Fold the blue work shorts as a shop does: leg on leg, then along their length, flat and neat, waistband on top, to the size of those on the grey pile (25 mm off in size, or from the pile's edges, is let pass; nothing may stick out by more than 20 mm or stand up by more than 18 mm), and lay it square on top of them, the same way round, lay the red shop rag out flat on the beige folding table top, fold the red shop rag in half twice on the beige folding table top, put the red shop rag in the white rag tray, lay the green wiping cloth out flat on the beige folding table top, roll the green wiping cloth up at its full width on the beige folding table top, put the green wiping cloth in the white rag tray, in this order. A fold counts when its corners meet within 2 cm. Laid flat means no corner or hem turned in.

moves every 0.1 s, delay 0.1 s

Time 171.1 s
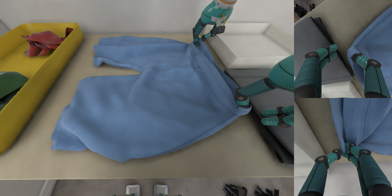C554 R560552366500593538400499500000t500497646i512505648m488502646e595467286 L563547278513599505411509545029t500523646i512478647m488476648e491453279 E500554

L505486502500502500500
L503486502
L502486501500501500500
L502485501m500501500
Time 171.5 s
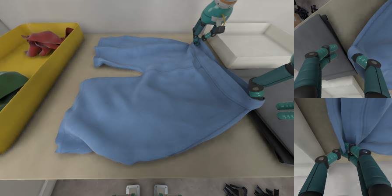C554 R560552366500592538400499500000t500497646i512505648m488502646e595467286 L566541279513599505412509548028t500523646i512478647m488478647e491450279 E500554

L501486501501501500500t500498499
L501487501
L501489501500501500500
L501492500
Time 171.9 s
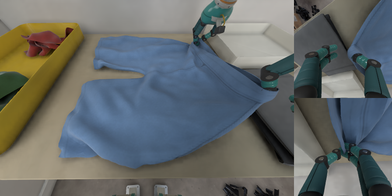C554 R560552366500592538400499500000t500497646i512505648m488502646e595467286 L566535279513599506413509549027t500522645i512478647m488479647e491446279 E500554

hold
L500499500
hold
hold
